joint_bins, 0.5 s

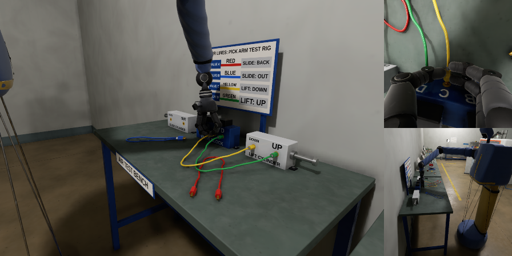R joints 92 32 -118 80 -71 -1 48, 860 -320 50, 0 -17 -98, -1 98 -17, 5, tips 0 -15 159, 15 11 161, -15 13 162. Torso joints 852. Base. Camera 201 -1026 336, 60 76 -25, 79 -62 0

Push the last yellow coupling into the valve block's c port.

127 126 128 123 128 129 125 0 128 128 128 128 128 128 128 128 128 128 128 128 128
